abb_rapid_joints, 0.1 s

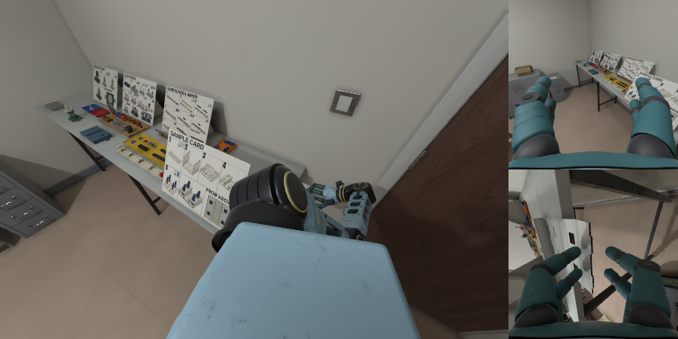R joints -40 3 105 61 -91 85 -101, -110 -602 1, 70 -32 -64, -59 26 -77, 33, tips 19 -24 131, 19 24 131, -19 25 131, -19 -25 131. L joints 35 82 -9 134 -73 27 -96, 452 140 517, 62 -78 -7, -78 -62 -6, 112, tips 19 66 131, 19 -66 131, -19 -66 131, -19 66 131. Torso joints 757. Base. Head -80 44. Camera 64 -81 641, 13 -71 -70, -98 -18 0
T_ROB_R: MoveAbsJ [-40.4,3.2,104.5,60.9,-90.9,85.0,-100.9], vmax, fine, tool0;
T_ROB_R: g_MoveTo 32.5;
T_ROB_R: Set_thumb [18.8,-24.3,131.0];
T_ROB_R: Set_index [18.6,24.4,130.8];
T_ROB_R: Set_middle [-18.6,24.6,131.0];
T_ROB_R: Set_ring [-18.6,-24.7,131.0];
T_ROB_L: MoveAbsJ [34.9,82.4,-9.0,134.3,-73.2,27.2,-95.9], vmax, fine, tool0;
T_ROB_L: g_MoveTo 111.7;
T_ROB_L: Set_thumb [18.6,66.1,131.1];
T_ROB_L: Set_index [18.6,-66.1,131.0];
T_ROB_L: Set_middle [-18.6,-66.1,131.0];
T_ROB_L: Set_ring [-18.6,66.1,131.0];
Set_torso [757.2];
Set_base [0.0,0.0,0.0];
Set_head [-79.9,44.0];

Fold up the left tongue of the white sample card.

T_ROB_R: MoveAbsJ [-40.4,3.0,104.5,61.3,-90.9,85.0,-100.6], vmax, fine, tool0;
T_ROB_R: Set_thumb [18.8,-24.0,131.2];
T_ROB_R: Set_index [18.6,24.3,131.3];
T_ROB_R: Set_middle [-18.6,25.3,131.2];
T_ROB_R: Set_ring [-18.6,-24.5,131.4];
T_ROB_L: Set_thumb [18.6,66.1,131.0];
T_ROB_L: Set_ring [-18.6,66.2,131.0];
